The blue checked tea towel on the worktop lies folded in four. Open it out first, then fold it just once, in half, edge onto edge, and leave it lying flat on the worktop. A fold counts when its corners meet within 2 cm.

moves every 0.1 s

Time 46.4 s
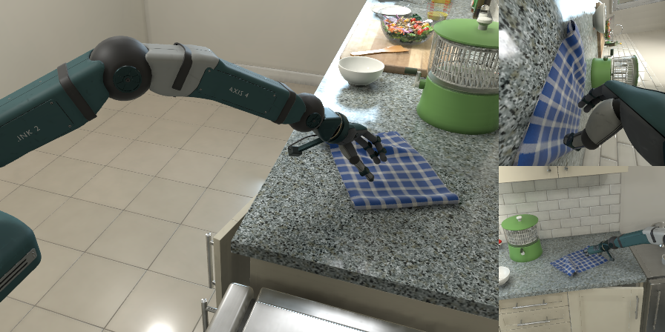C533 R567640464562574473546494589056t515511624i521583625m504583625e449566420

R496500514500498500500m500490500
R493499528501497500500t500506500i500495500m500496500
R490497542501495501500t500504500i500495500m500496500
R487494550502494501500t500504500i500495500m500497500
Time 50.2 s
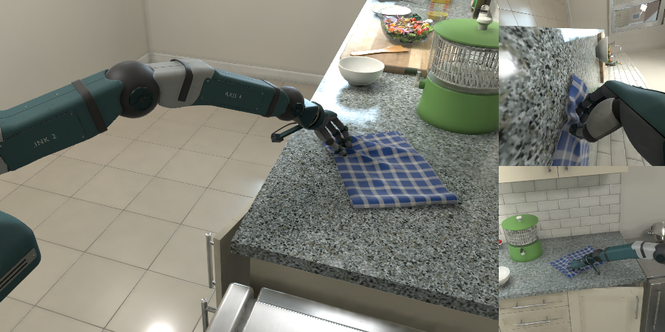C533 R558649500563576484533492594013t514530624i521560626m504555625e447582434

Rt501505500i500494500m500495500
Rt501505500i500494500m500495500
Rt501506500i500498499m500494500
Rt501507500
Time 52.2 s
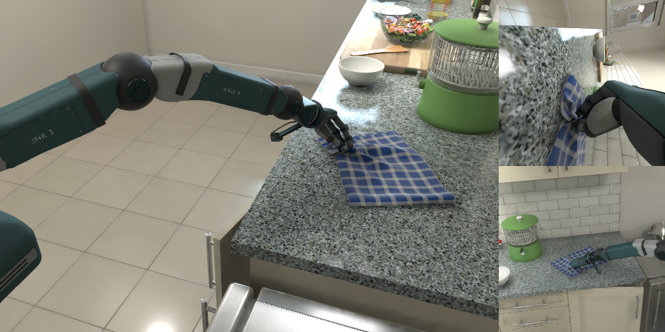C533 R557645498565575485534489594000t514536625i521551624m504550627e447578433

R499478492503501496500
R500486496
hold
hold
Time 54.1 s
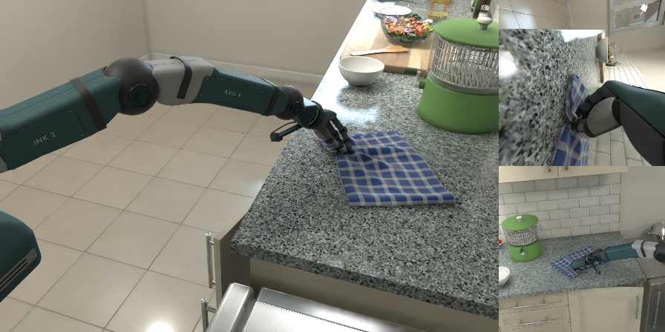C533 R557648499563576484533492594000t514536625i521551624m504551627e447580434

Rt501485500i500522501m500521499
Rt501479500i499524501m500519499
Rt500479501i499518501m500516499
Rt500491500i499507500m500507499
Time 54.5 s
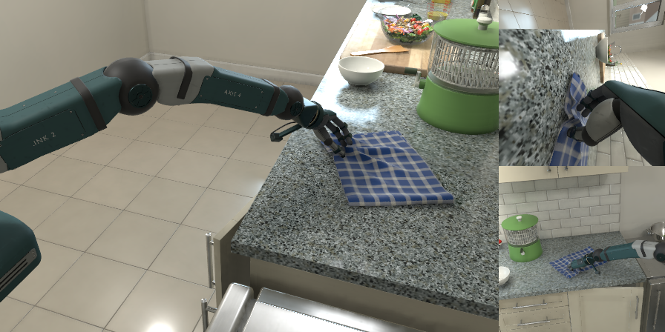C533 R557648499563576484533492594038t515520624i521575625m504572625e447580434

Rt500498500i500501500m500503500
Ri500499500
hold
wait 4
R500489501t500503500i500498500m500499500
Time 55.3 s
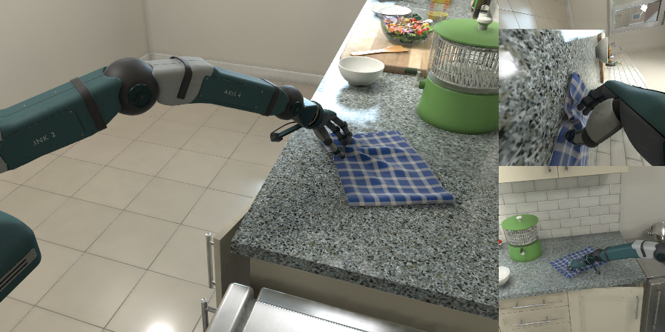C533 R557648499563576484533492594042t515518624i521575625m504575625e447580434

R499480504500499498500t501512498i500492499m500496499
R494482513499495494500t500505500i500497500m500498500
R489495520498492491500t501513498i500492499m500495499
R490507520498493491500t499495501i500502500m500500501
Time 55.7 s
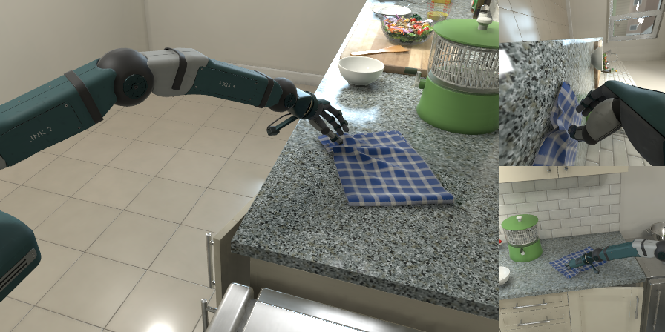C533 R555643505570570488526491596026t516529623i521568625m504571625e445577435

R494514513498495494500
R497516506
R498514503500499499500i500502501
R499509501
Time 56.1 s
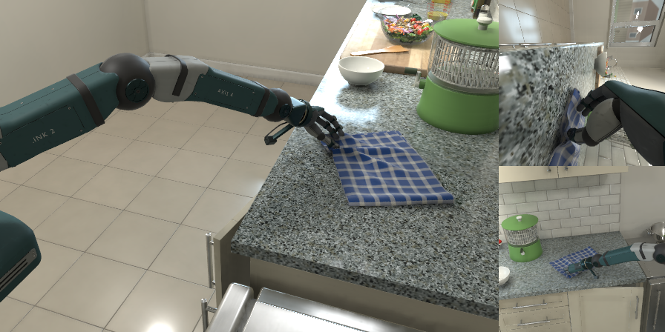C533 R554648508573567489522491597036t515521624i521573625m504572626e445579437

hold
Rt501500500
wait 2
Rt501505501i500494500m500494500
hold
Rt500505500i500493500m500494500
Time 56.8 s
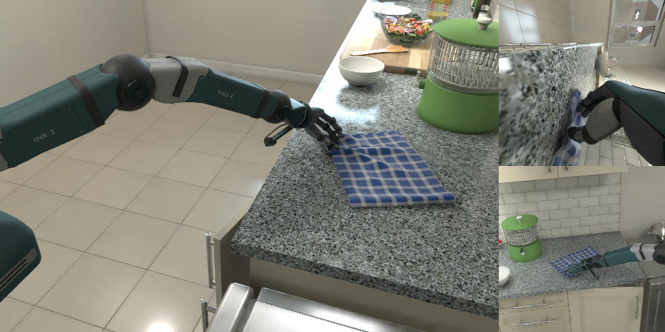C533 R554649508573567489522491597029t515524625i521569626m504568626e445580437

Rt500506499i500493499m500494499
Rt500506499i500493499m500494499
Ri500494500m500494500
Rt500503500i500495500m500495500
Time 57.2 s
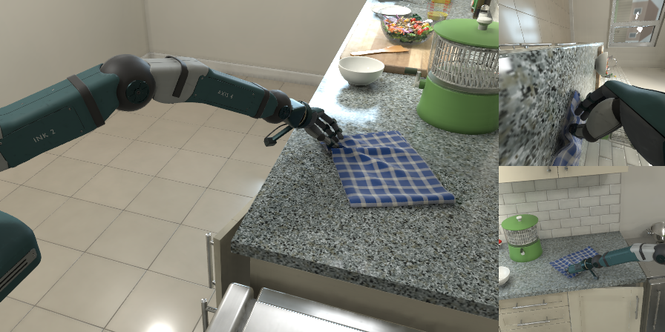C533 R554649508573567489522491597016t515530624i521562625m504561625e445580437

Rt500503500i500495500m500495500
Rt500504500i500494500m500495500
Rt500504500i500494500m500495500
Rt500504500i500493499m500495500
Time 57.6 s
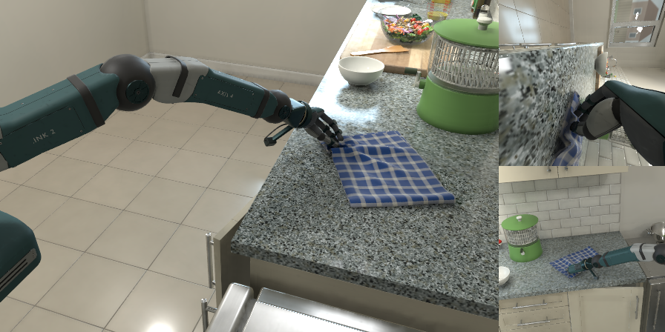C533 R554649508573567489522491597007t515534624i521557626m504555625e445580437

Rt500504500i500492499m500495500
Rt500504500i500493499m500495500
Rt500505500i500494498m500495500
Rt500505500m500496500
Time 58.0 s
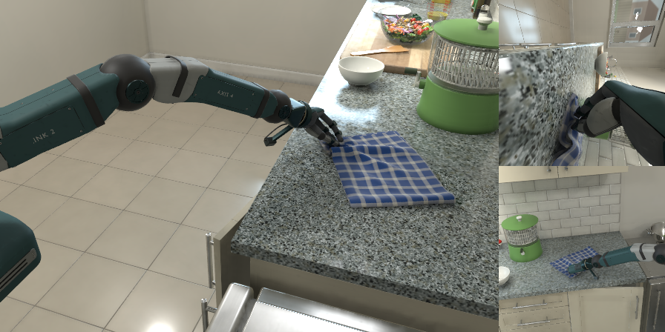C533 R554648508573567489522491597000t515537625i521551626m504549626e445580437

Rt500506500i500498500
Rt501508500i500499500
Rt501509499
Rt501507498i500497499
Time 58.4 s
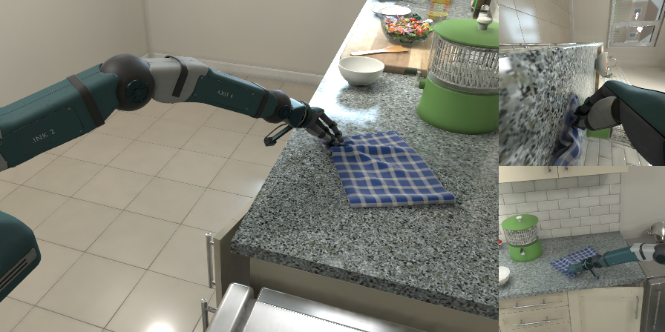C533 R554648508573567489522491597000t514540626i521553626m504548626e445580437

R500501500t502517494i499487495m500495497
Rt504531487i497478490m501490494
Rt506544477i496469484m501486491
Rt507543475i495470483m502485491
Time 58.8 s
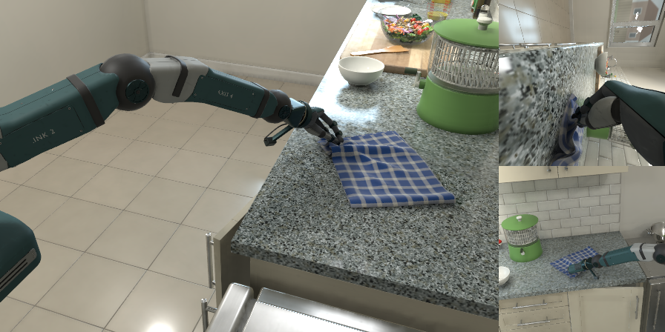C533 R554648508573567489522491597000t514548624i522547625m504547625e445580437

Rt507538477
hold
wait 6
R500495497
R499489495
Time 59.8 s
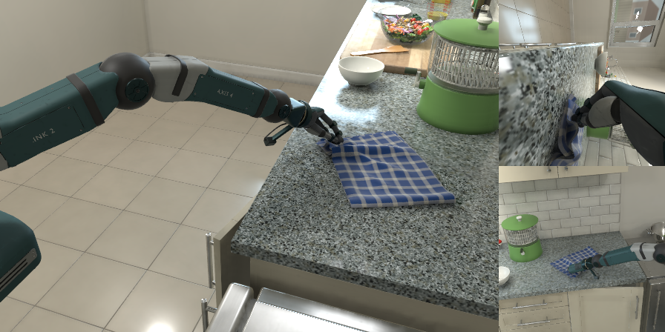C533 R554647507573567489522491597000t513549623i521546624m504547626e445579437

R498485493500501500500
R497485494
R498491496
hold
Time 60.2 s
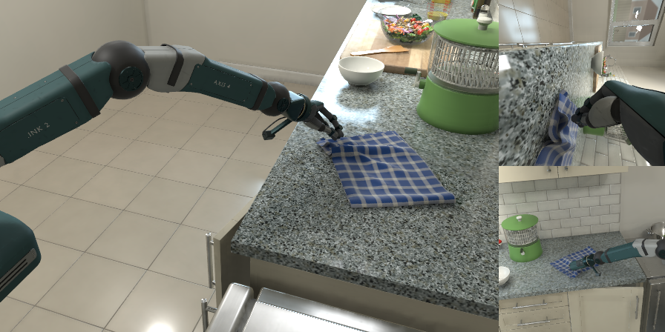C533 R553643505573567489523491597000t513549623i521546624m504547626e443573436

hold
Rt502494501i500505501m500503500
hold
Rt502495501
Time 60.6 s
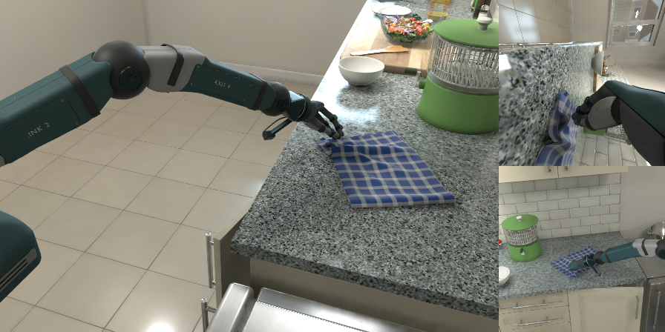C533 R553643505573567489523491597000t513547623i522550625m503550626e443573436

Rt504512495i498490496m501495497
Rt505525487i497481491m501491494
Rt505523488i497482492m501491495
Rt505517492i498487494m501493496
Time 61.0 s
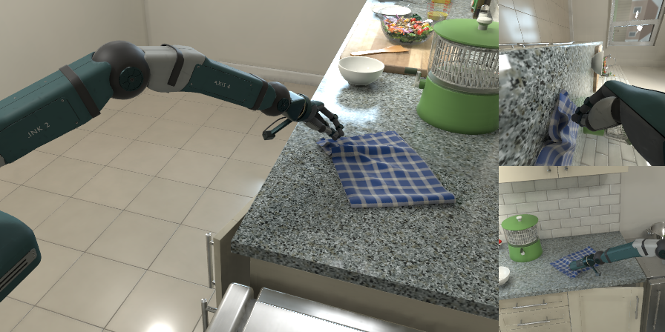C533 R553643505573567489523491597000t513550622i522547624m503550625e444573436

Rt505515493i498490495m502494497
Rt504513494i498492496m502495497
Rt504514493i498490495m502494496
Rt505519491i498487494m501492496
Rt506523488i497484492m501490495
Rt506523487i497484491
R499500499t505517492i498488494m501492496
R495499497501500499500t504509495i499495497m501497497
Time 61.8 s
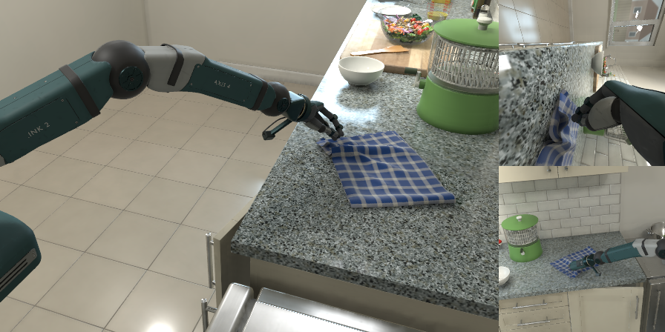C533 R552643505573567489523491597000t513550622i521546624m503550625e443573436

R491498494501500498500t503491501i500509501m500508500
R491500494501500498500t503477502i500520501m501516500
R495504495t502475503i500520501m501516501
R498508498
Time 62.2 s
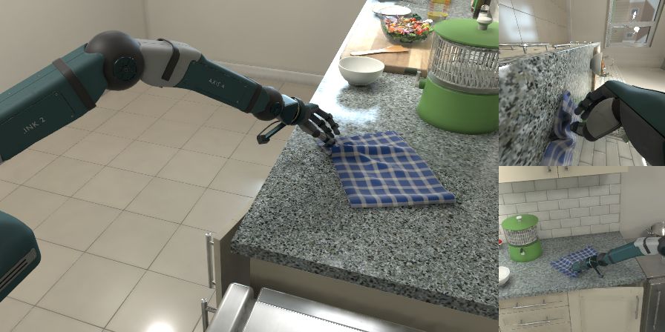C533 R550643503575566490523489597021t515530624i522565625m504566625e442569435

R499510499500500500500i499506501
R499512500m500502500
R500512500
R500509500
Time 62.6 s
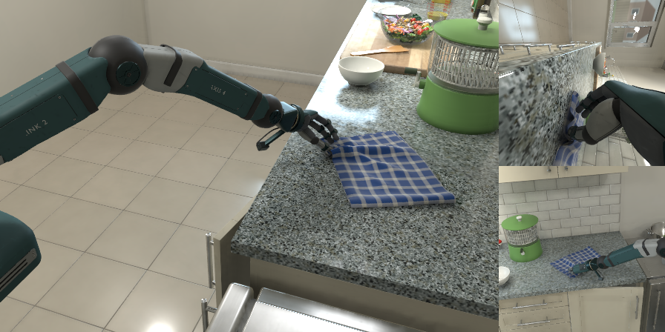C533 R550648503575566490523489597029t515525624i521569626m504569625e443571435

hold
hold
hold
Rt500505500i500493500m500495500
hold
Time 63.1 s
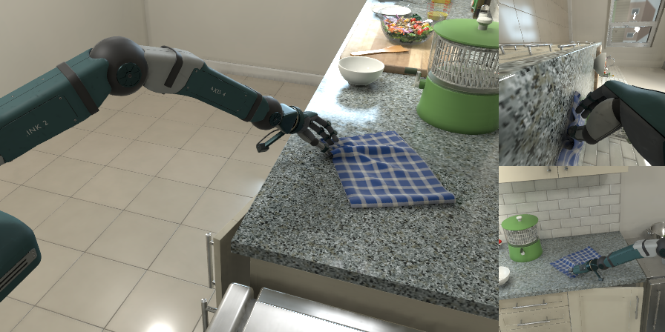C533 R549649503575566490523489597024t515527624i521565626m504566625e443572435

Rt500505500i500493499m500495500
Rt500504500i500493499m500495500
Rt500504500i500494500m500495500
Rt500504500m500494500
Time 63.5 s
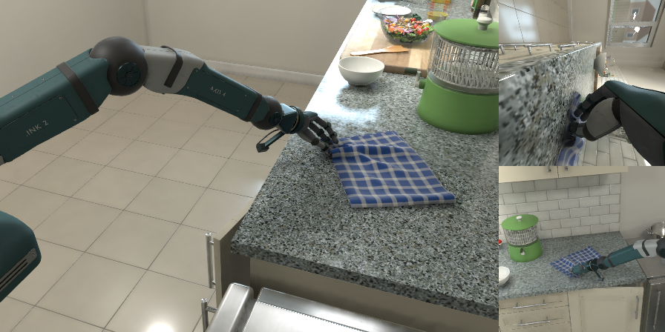C533 R549649503575566490523489597012t515532624i521558626m504560626e443572435

Rt500504500i500495500m500494500
Rt500504500i500493500m500494500
Rt500504500i500493499m500494499
Rt500505500i500492498m500494500
